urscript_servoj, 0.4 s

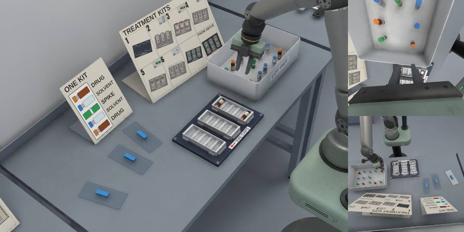R joints 18 19 4 112 14 49 53, 492 -72 132, 5 20 -98, -97 -20 -10, 28. Torso joints 525. Camera -238 1083 1312, 48 -50 -72, -77 -64 -6
servoj([0.3192, 0.3373, 0.0683, 1.9617, 0.2521, 0.8580, 0.9337])
rq_move(191)
set_torso([0.525])

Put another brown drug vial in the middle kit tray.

servoj([0.5592, 0.6317, 0.1165, 1.7195, 0.4062, 1.2534, 0.6209])
